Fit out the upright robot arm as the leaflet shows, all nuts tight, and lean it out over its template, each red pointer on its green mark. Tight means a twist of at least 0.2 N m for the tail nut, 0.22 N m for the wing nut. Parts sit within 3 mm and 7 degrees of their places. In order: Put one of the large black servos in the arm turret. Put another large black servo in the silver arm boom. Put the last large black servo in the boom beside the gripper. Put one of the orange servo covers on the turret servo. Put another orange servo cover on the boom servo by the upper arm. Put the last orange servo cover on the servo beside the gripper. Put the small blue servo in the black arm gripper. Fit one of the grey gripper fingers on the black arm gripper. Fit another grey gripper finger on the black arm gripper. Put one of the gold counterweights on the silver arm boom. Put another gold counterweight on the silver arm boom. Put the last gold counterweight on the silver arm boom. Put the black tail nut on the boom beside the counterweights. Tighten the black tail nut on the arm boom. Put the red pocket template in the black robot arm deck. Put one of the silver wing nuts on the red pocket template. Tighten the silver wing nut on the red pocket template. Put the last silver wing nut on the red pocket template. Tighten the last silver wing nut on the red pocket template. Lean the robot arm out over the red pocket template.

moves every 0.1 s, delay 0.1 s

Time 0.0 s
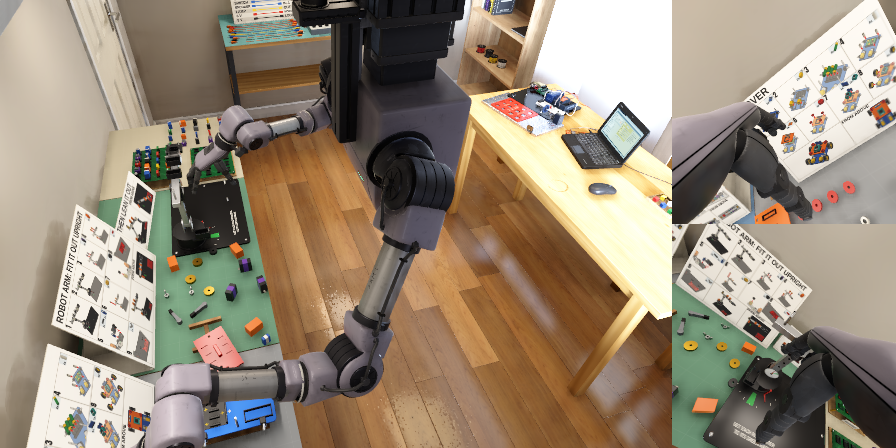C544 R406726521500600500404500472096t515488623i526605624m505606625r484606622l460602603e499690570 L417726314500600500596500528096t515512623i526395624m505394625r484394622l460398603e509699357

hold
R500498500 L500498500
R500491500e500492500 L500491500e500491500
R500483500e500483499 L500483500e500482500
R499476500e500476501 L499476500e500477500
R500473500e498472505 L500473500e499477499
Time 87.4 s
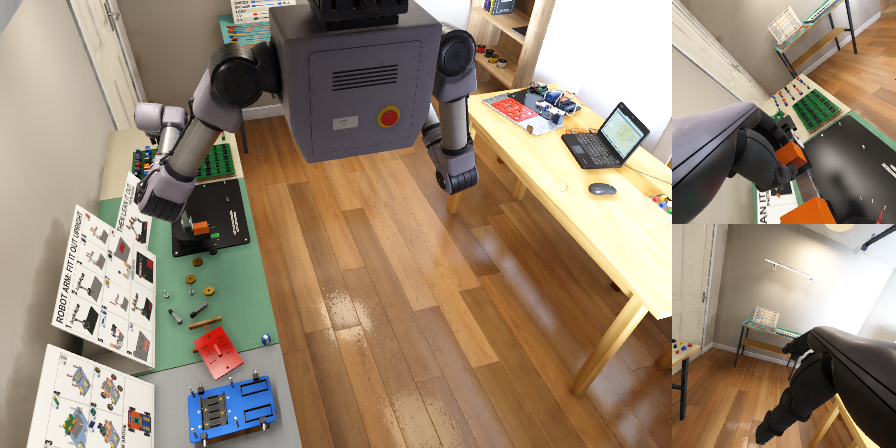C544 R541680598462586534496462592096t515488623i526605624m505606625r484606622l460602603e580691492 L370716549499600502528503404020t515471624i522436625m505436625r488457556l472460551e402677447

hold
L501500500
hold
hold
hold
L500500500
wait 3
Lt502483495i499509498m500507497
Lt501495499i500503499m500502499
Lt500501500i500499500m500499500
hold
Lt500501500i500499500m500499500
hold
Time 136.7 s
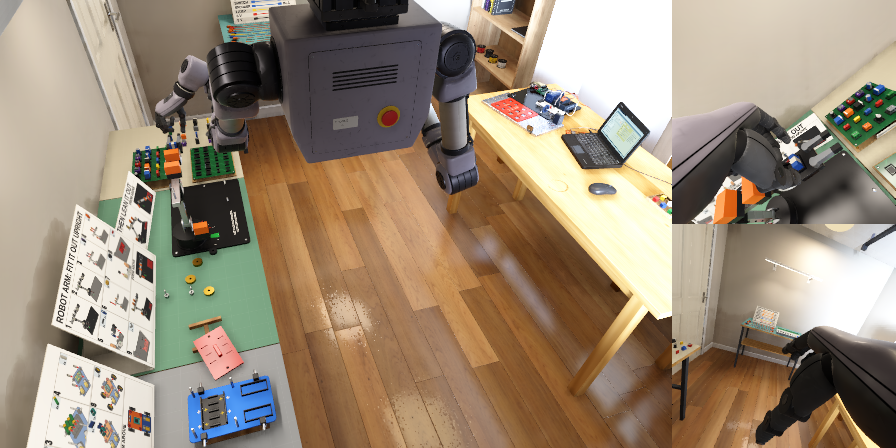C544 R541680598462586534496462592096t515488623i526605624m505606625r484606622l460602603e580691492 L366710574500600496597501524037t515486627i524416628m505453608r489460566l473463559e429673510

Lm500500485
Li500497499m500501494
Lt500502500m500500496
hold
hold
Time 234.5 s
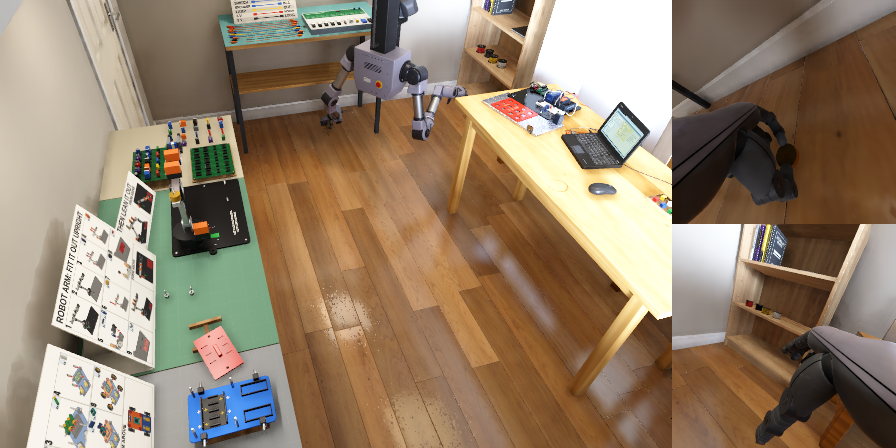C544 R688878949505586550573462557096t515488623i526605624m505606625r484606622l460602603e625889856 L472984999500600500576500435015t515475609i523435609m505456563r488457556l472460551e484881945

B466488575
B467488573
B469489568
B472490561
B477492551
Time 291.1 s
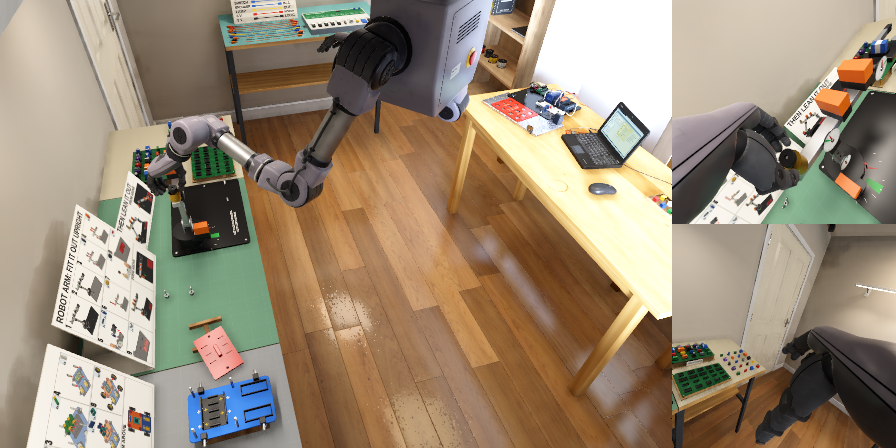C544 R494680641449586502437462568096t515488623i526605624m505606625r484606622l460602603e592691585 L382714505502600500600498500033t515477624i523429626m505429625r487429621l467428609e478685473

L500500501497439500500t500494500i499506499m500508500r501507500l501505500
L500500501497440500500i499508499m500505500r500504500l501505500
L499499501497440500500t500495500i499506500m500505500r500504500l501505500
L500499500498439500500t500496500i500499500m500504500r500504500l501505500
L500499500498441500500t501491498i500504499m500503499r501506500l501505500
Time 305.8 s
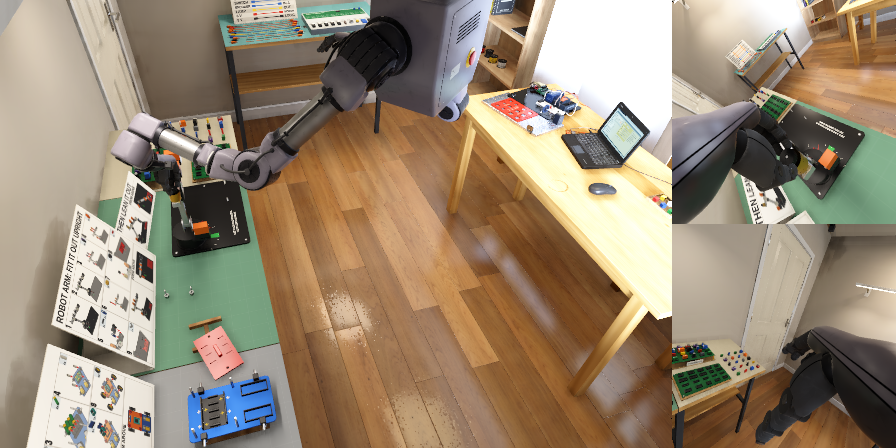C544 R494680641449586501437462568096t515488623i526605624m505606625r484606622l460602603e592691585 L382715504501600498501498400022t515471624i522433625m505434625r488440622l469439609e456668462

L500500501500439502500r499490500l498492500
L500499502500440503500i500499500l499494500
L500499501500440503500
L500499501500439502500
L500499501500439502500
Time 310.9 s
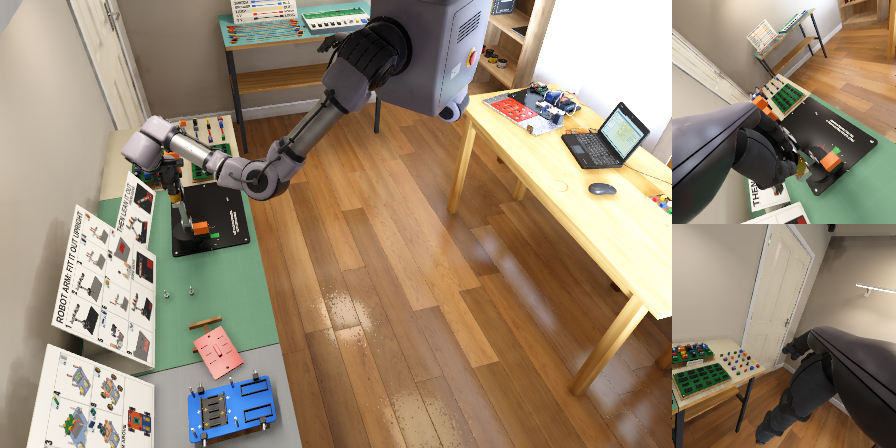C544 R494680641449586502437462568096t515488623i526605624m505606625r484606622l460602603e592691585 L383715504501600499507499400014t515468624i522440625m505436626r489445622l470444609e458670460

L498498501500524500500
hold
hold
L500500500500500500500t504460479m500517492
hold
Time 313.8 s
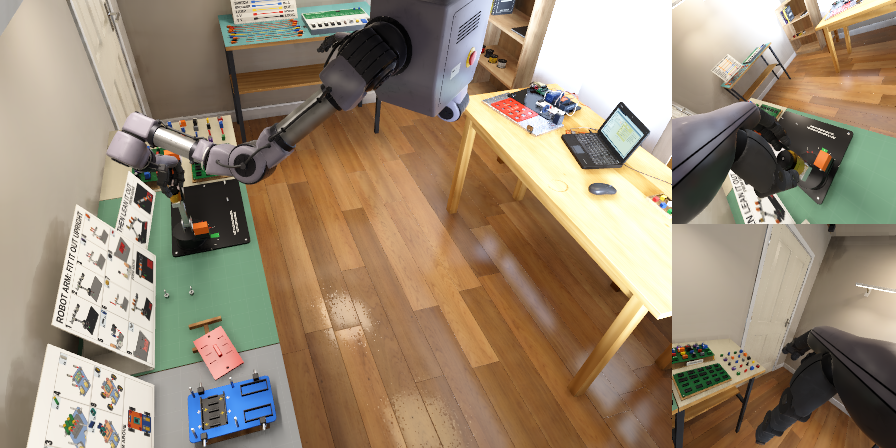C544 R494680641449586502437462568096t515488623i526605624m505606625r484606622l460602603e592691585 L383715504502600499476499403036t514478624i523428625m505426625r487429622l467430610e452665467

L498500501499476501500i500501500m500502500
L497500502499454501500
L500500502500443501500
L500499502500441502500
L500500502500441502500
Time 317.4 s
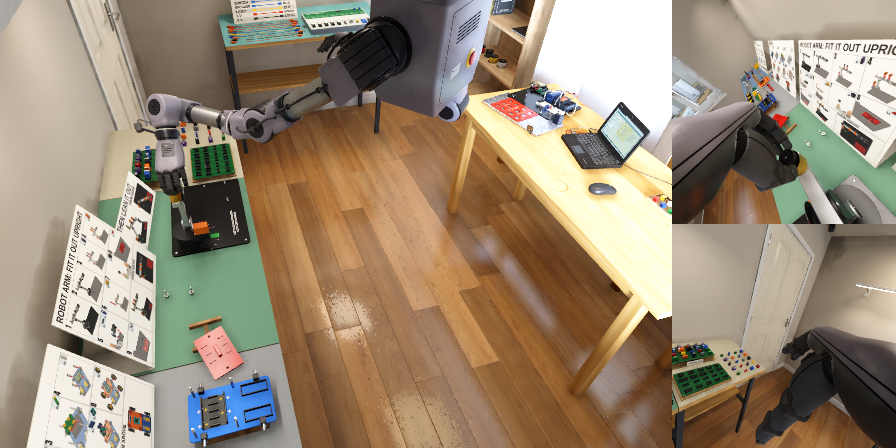C544 R494680641449586502437462568096t515488623i526605624m505606625r484606622l460602603e592691585 L381715505501600499485501599021t515471624i522436626m505434625r488441622l470442610e455661506

Lt502484495i499510497m500504499r500498500l499496500
Lt504470487i498519493m500508497
Lm500508497
Lt503471487i498519493m500509497
L501500500500502500500t504466484i498522491m500511496
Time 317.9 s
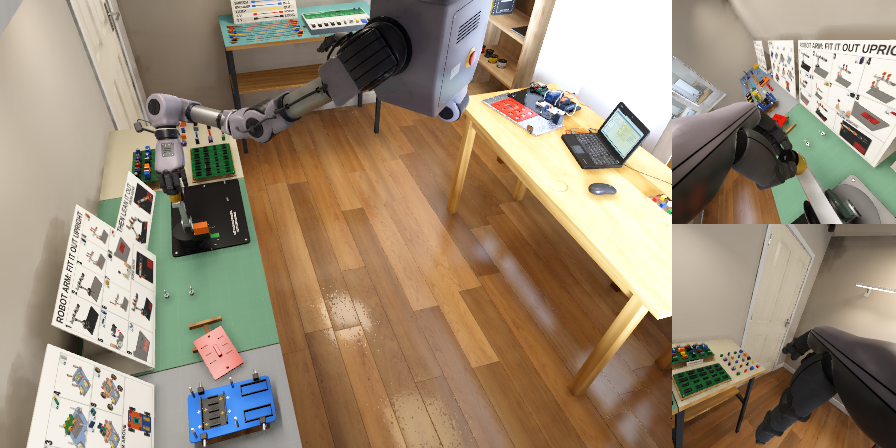C544 R494680641449586502437462568096t515488623i526605624m505606625r484606622l460602603e592691585 L381715505500600500485501599016t516467623i522437625m505435625r488441622l469440610e455661507

L501500500500513500500t504463481i498524490m500512495
L502500500500524499500
L502500499500529499500t505462480i498525489m500515494r500502500l500502500
L502500499500530500500
L502500499500530500500
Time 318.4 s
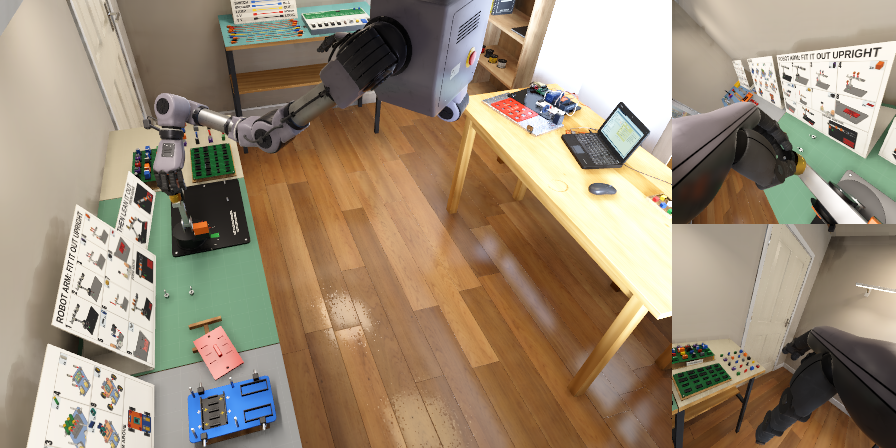C544 R494680641449586502437462568096t515488623i526605624m505606625r484606622l460602603e592691585 L381715505501600500513500599015t515466623i522438625m505435625r488441622l469440610e461669504

L502500499500530500500
L502500499500531500500
L501500498500530500500
L501500498500531500500
L501500498500531500500
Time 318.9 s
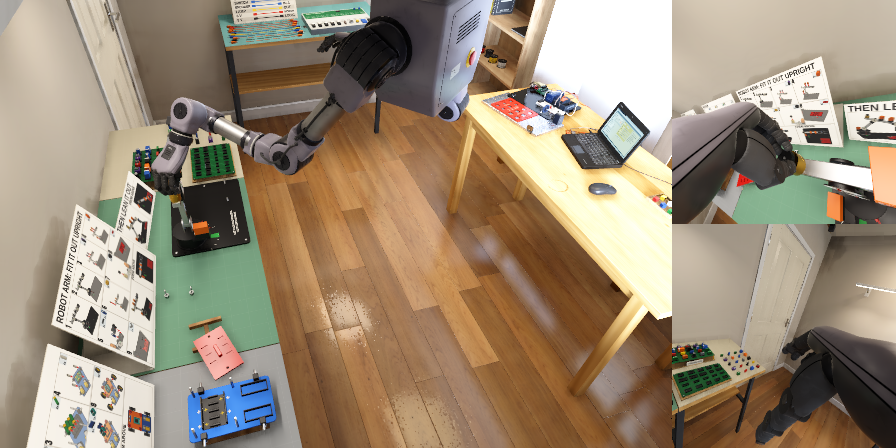C544 R494680641449586501437462568096t515488623i526605624m505606625r484606622l460602603e592691585 L381715506501600500563500578015t515466624i522439625m505435625r488443622l470442610e472680495

L501500498500531500500
L500500498500530500500
L500500497500530500500i498523490
L500500497500531500500
L499500497500531500500
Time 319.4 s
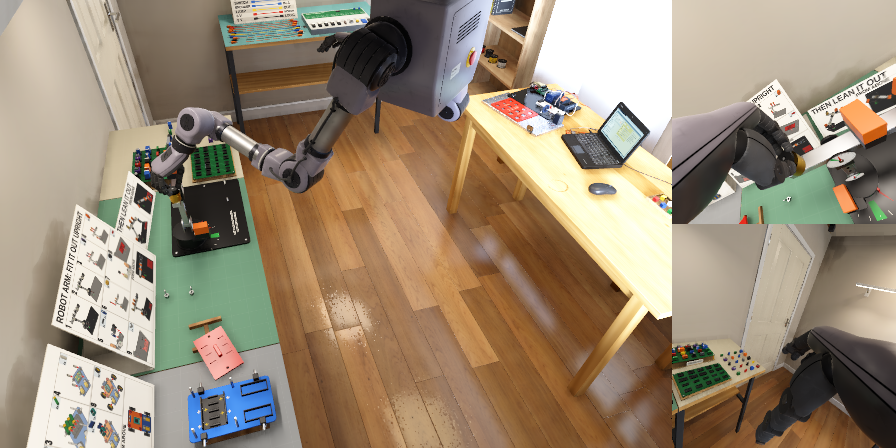C544 R494680641449586501437462568096t515488623i526605624m505606625r484606622l460602603e592691585 L382715506501600499594500533014t515467624i522440625m505435625r488443622l470442610e478685483

L499500497500531500500
L499500497500531500500
L499500497500530500500
L498500498500530500500
L498500498500529500500
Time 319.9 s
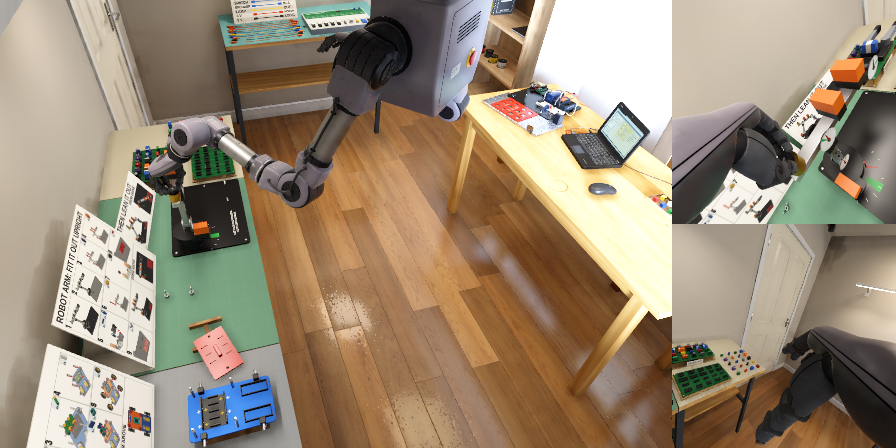C544 R494680641449586501437462568096t515488623i526605624m505606625r484606622l460602603e592691585 L382715506501600499598499479014t516467624i522440625m505436625r488443622l470442610e478685469

L498500498501522500500
L498500498501515500500t502461479i498521491
L500500500500499500500
hold
hold
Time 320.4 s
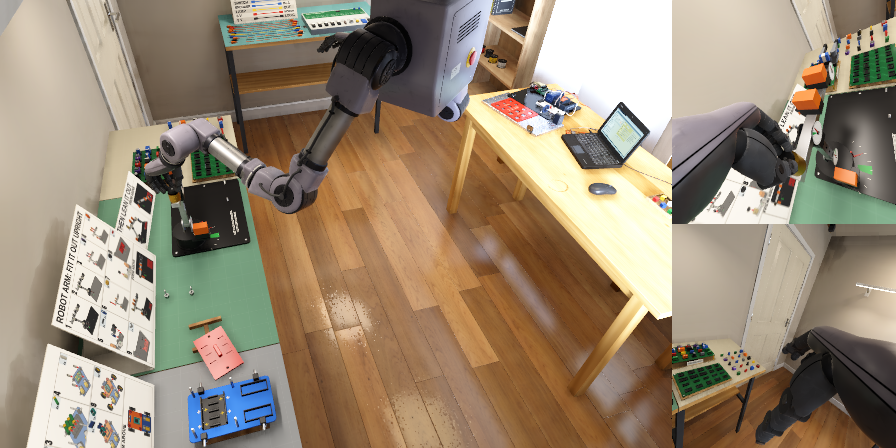C544 R494680641449586501437462568096t515488623i526605624m505606625r484606622l460602603e592691585 L382715505501600499587499451014t517467624i522440625m505436625r488443622l470442610e475682461

hold
hold
L500500500500500500500
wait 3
Lt503462480m500516493
L500500500500500500500
hold
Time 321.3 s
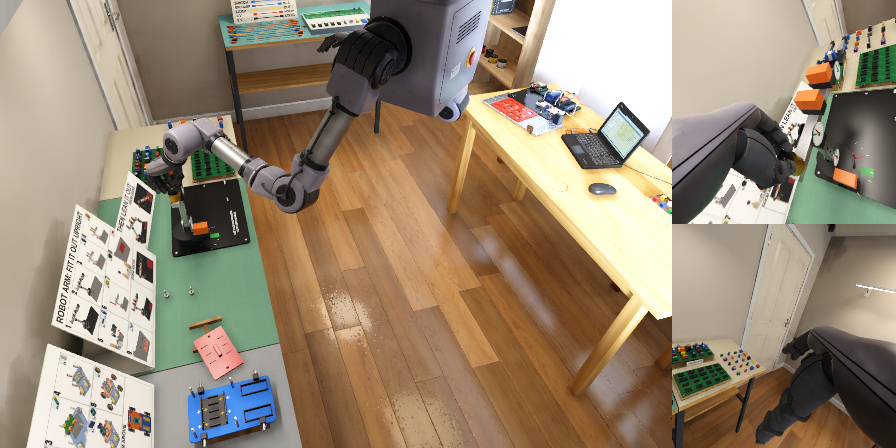C544 R494680641449586502437462568096t515488623i526605624m505606625r484606622l460602603e592691585 L382715506501600499589499454014t515466623i522440625m505435625r488443622l470442610e476683462

hold
Li499512495m500519492r500506498
Li500496502m500522491r501508497
hold
Lt504472486m500516493r500506497
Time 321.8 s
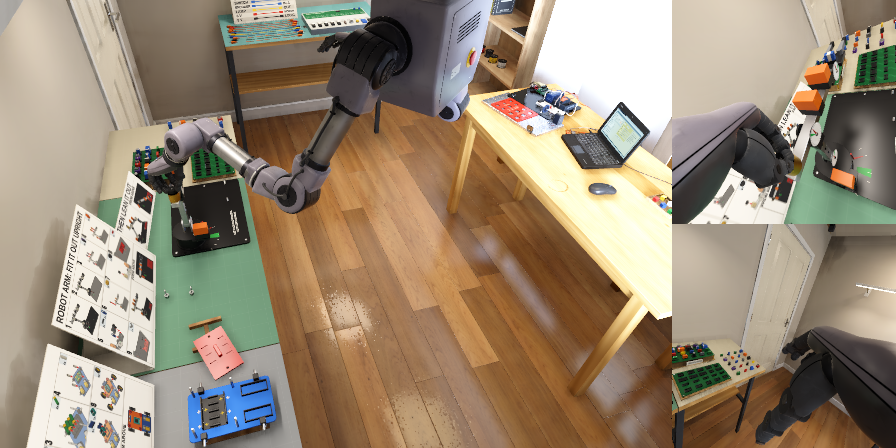C544 R495680641449586502437462568096t515488623i526605624m505606625r484606622l460602603e592691585 L383715506501600500589499454004t513463623i520456619m505432626r488443622l470442610e476683462

Lt501489496i500499501m500508498r500502499
Lt500501500i500501500m500501500r500499500
Li500499500m500499500l500499500
Lt500500499r500499500l500498500
Lt500499500i500497501r500498500
Lt500501500i500495502m500498500r500497500l499497500
Lt501507500i501485504m500494499r499493500l499493500
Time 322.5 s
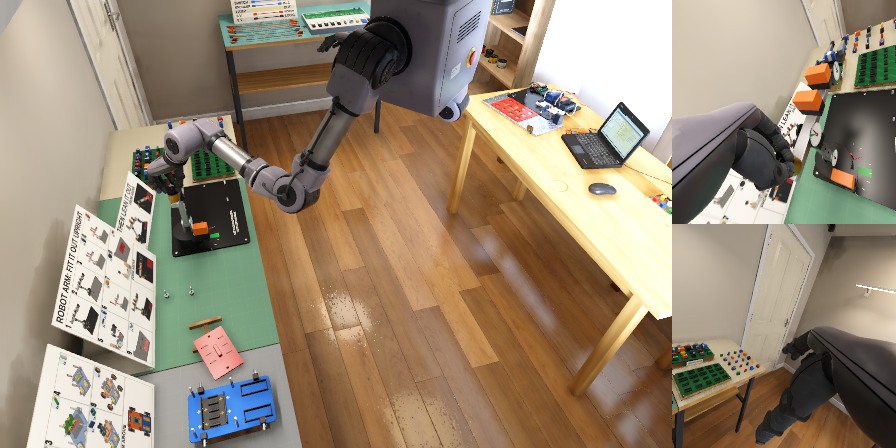C544 R494680641449586502437462568096t515488623i526605624m505606625r484606622l460602603e592691585 L383715506501600500589499454008t513466623i520456618m505430626r488441622l469440610e476683462

Lt501510501i502476506m500492500r499488500l497488500
Lt502509501i503469507m500495500
Lt501506501i503465506m500499500
Li502483503m500502500
L500500500500498500500i500501501m500503500
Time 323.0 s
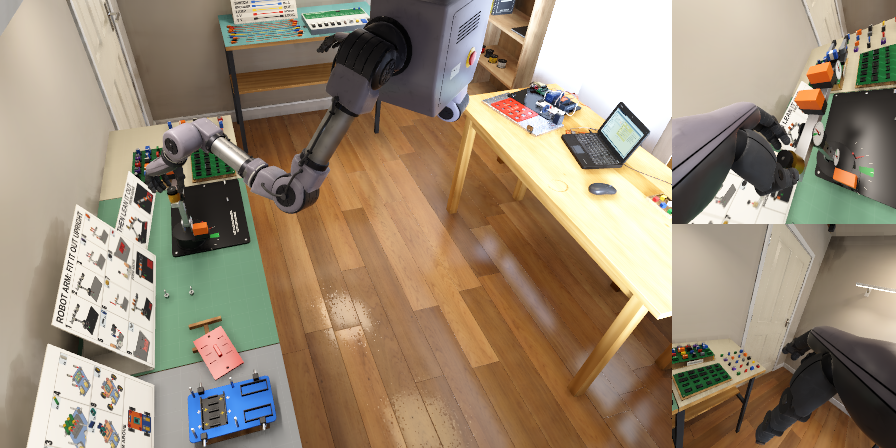C544 R494680641449586501437462568096t515488623i526605624m505606625r484606622l460602603e592691585 L382715505501600499589499454039t515477624i523422625m505423626r487428622l467428610e476683462

L498500499500483500500i499509500m500503500
L496500499500464500500m500503499
L497500499499453501500
L498500498499450501500m500502500
L499500499499451501500
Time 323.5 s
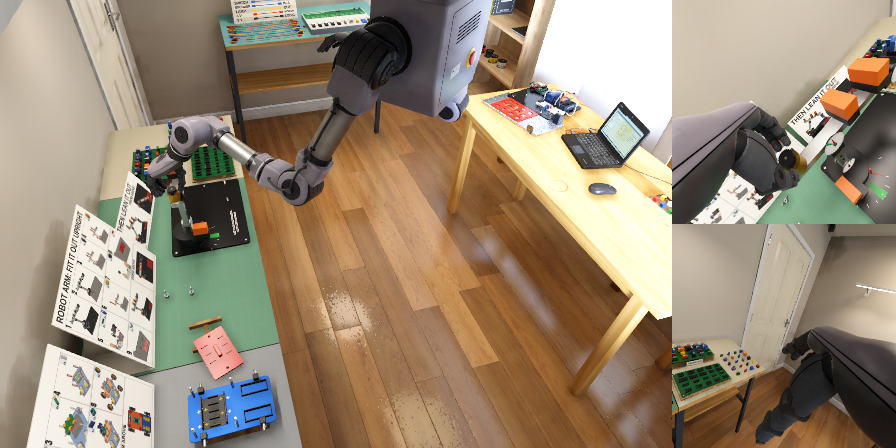C544 R494680641449586502438462568096t515488623i526605624m505606625r484606622l460602603e592691585 L381715505501600500600499505035t515478624i523428625m505428625r487428622l467428610e478685473

L499499500499451501500
L500499501498455501500
L500499501498460501500
L500500501499472500500
L500500500500483500500
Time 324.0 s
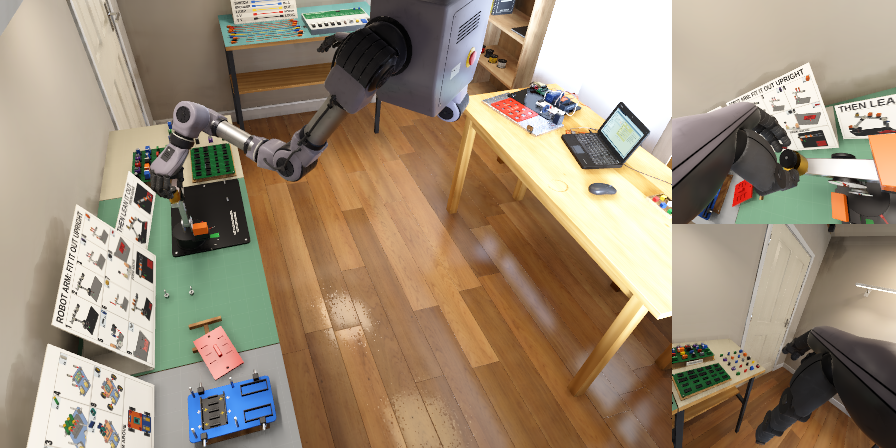C544 R494680641449586502438462568096t515488623i526605624m505606625r484606622l460602603e592691585 L381715505500600499566501575034t515478624i523428625m505429625r487428622l467428610e474681493

L500500499499491500500
L500500500499495500500
hold
hold
hold
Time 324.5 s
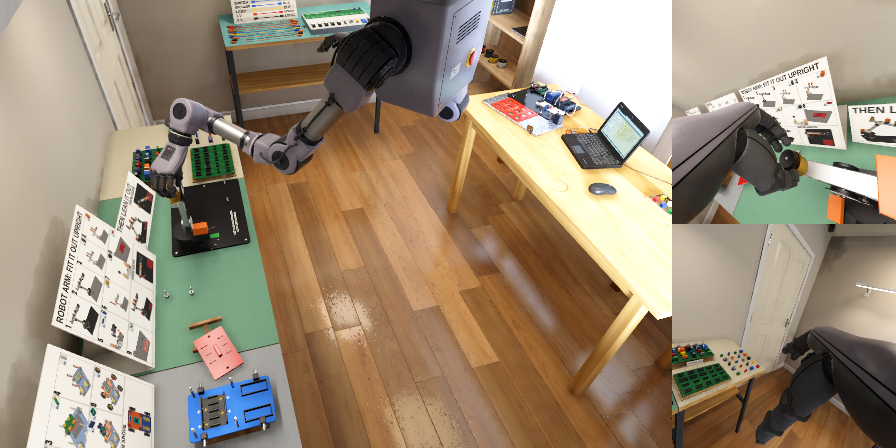C544 R494680641449586502437462568096t515488623i526605624m505606625r484606622l460602603e592691585 L381715504500600499556501583034t515478624i523428625m505429625r487428622l467428610e471678496

L500501500501500499500
Lt500499500i500501500m500502500r500502500l500501500
L500500500t500496500i500505500m500505500r500505500l501504500
Lm500505500
Lt500496500i500505500m500505500r500505500l501505500
Lt500496500i500505500m500505500r500505500l501506500
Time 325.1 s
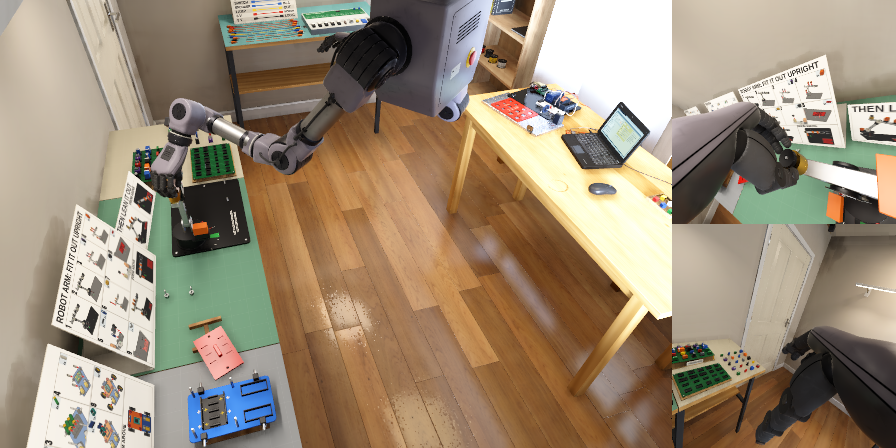C544 R494680641449586502437462568096t515488623i526605624m505606625r484606622l460602603e592691585 L381715505501600499556500583027t515475624i522432625m505433625r487432622l467431610e470678496

Lt500496500i500505500m500505500r500505500l501506500
Lt500496500i500505500m500505500r500505500l501506500
Lt500499500i500500499m500500499r500505500l501506500
Lt502485496i499508498m500504498r500505500
Lt504469488i499516494m500509496
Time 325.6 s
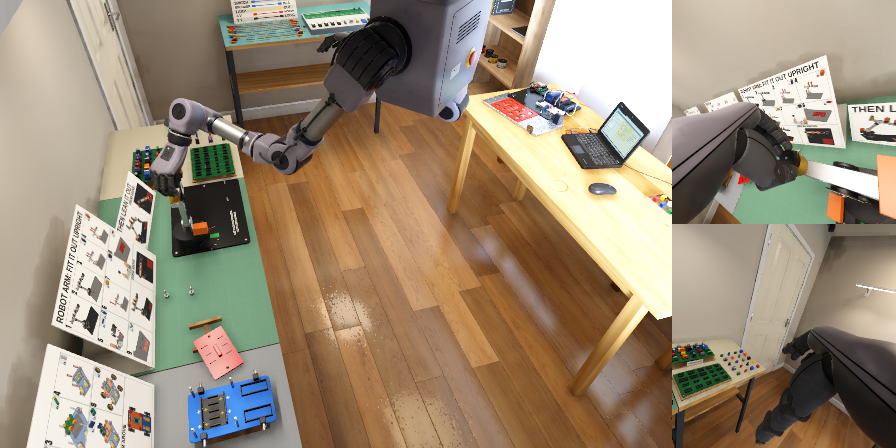C544 R494680641449586502437462568096t515488623i526605624m505606625r484606622l460602603e592691585 L381715504501600499556500583020t515472625i522436626m505437626r488439622l469439610e470678496

Lt505459479i498523491m500513495
Lt505461480i498523490m500513494
Lt506461480i498525490m500515494r500501500l500501500
hold
Lr500501500
L500500499500502500500
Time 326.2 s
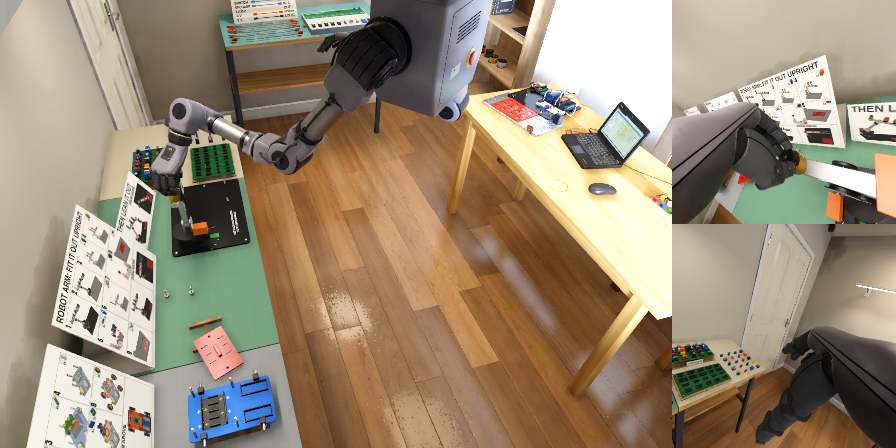C544 R494680641449586502437462568096t515488623i526605624m505606625r484606622l460602603e592691585 L381715505500600499556500583016t514468624i522437626m505437626r488443622l470443610e470678496

L500500499500510500500
L501500499500518500500
L501499499500523500500
L500499499500523500500
L500499499501515500500
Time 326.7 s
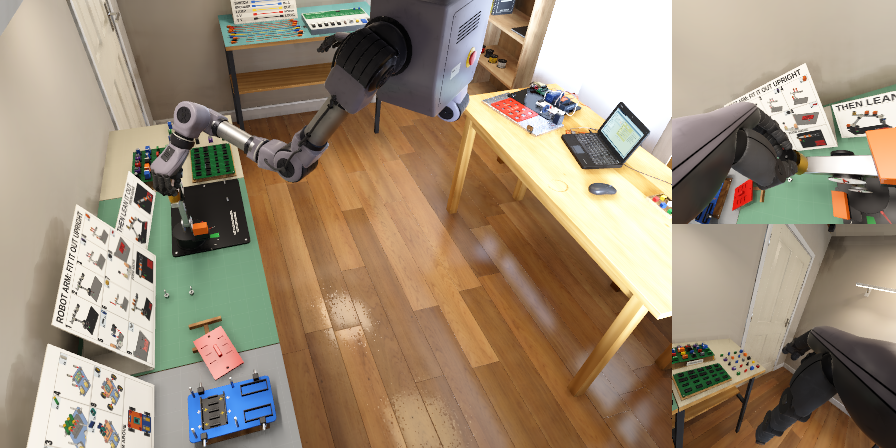C544 R494680641449586501437462568096t515488623i526605624m505606625r484606622l460602603e592691585 L381715505500600499575500566015t517468624i522437626m505438625r488444622l470443610e474682492

hold
hold
L500500500500510500500
L500500500500520500500t501461479i498526488
L500500500500524500500
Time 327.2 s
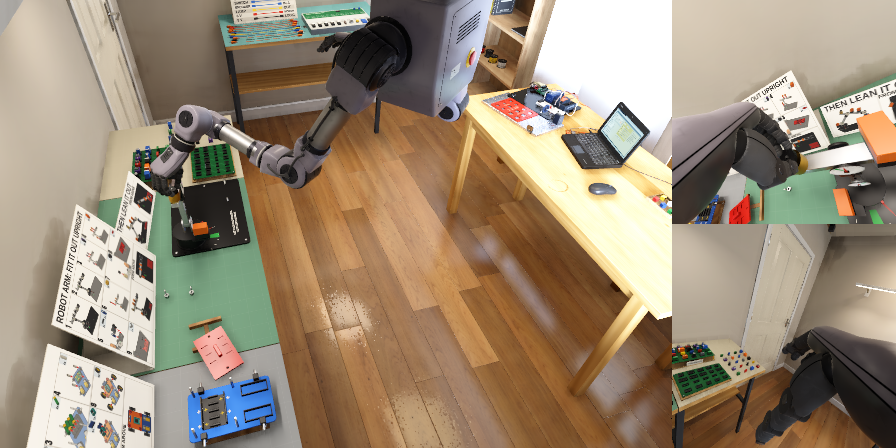C544 R494680641449586501437462568096t515488623i526605624m505606625r484606622l460602603e592691585 L381715504500600499586500551015t518468624i522436626m505438625r488444622l470443610e476683488

L500500500500523500500
L500500500500514500500
hold
hold
L500499500501501499500t501462480i498526489
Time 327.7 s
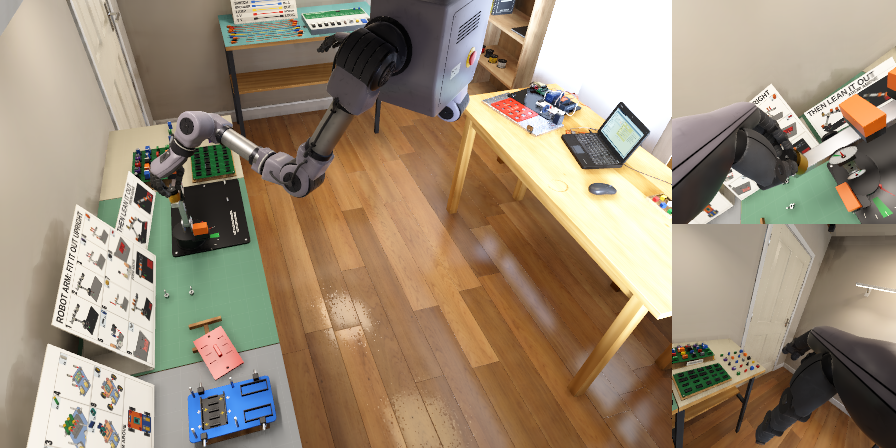C544 R494680641449586501437462568096t515488623i526605624m505606625r484606622l460602603e592691585 L381715504500600499596500529015t517467624i522436626m505438625r488444622l470443610e479685481

hold
hold
L500500500500508500500
L500500500500513500500
L500499499500510500500
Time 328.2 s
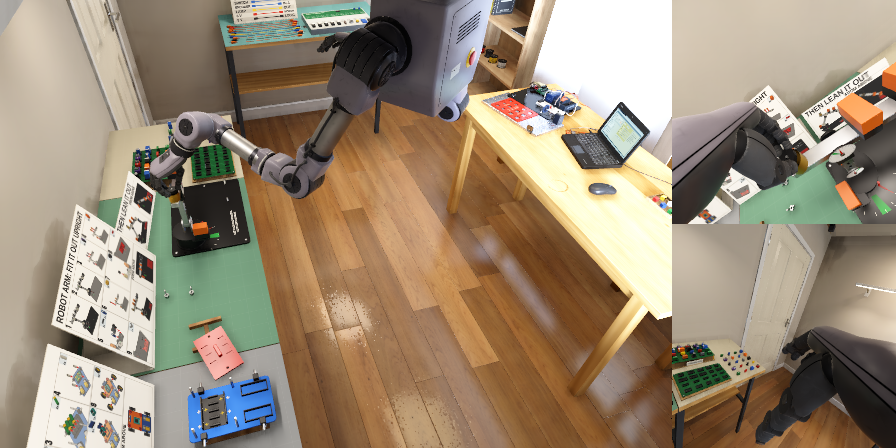C544 R494680641449586501437462568096t515488623i526605624m505606625r484606622l460602603e592691585 L381715504501600499598500522015t517467624i522436626m505438626r488444622l470443610e479685480

Lt500462480
L500500500500502500500
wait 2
Lt499471487i498520492m500510495
Lt499489497i500507498m500504499
Lt500501500i500499500m500499500
Lr500499500l500499500
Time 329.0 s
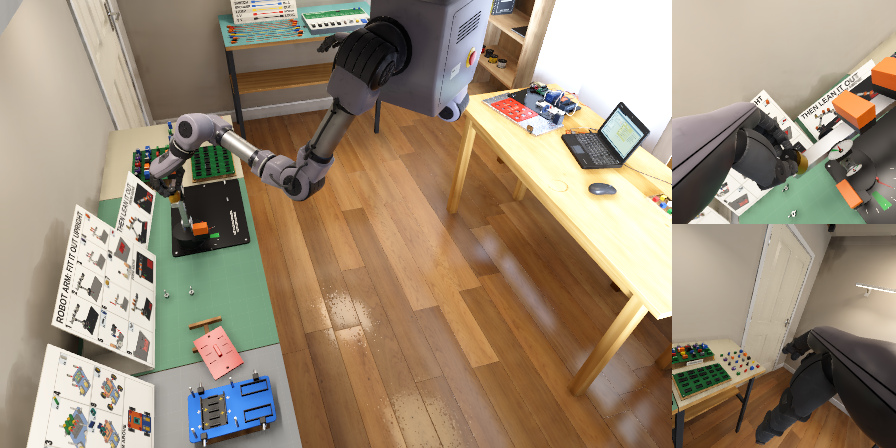C544 R494680641449586502437462568096t515488623i526605624m505606625r484606622l460602603e592691585 L381715504500600499599500516016t517468624i522436626m505438626r488444622l470443610e479686478

Lm500499500r500498500l500498500
Lt499500500i500500499m500499500
Lt499502500i500498500m500497500r500496500l499496500
Lt498507500i501494500m500493500r499492500l499494500
Lt498511500i501491500m500490499r499487500l498491500
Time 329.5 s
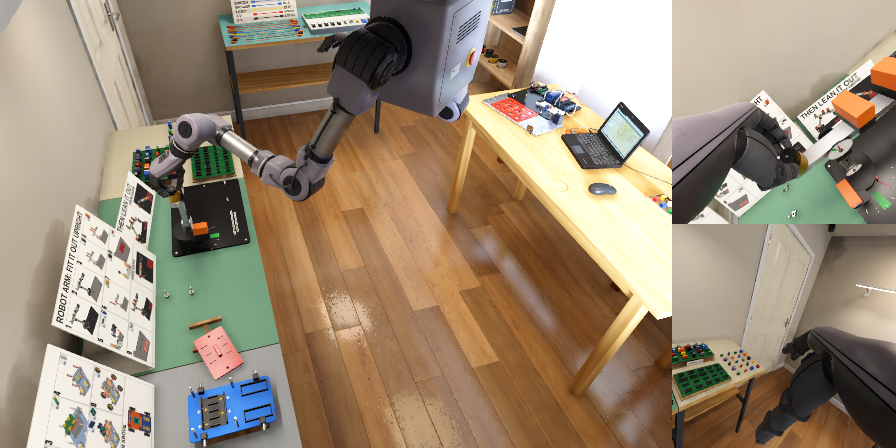C544 R494680641449586502437462568096t515488623i526605624m505606625r484606622l460602603e592691585 L381715504500600499599500516023t517471624i522433626m505434626r488441622l469439610e479686478

Lt498508500i501495499m500494499l498488500
Lt499503500i500499500r499493500l498492500
Lm500501500l499495500
L500498500i500501500
L500491500
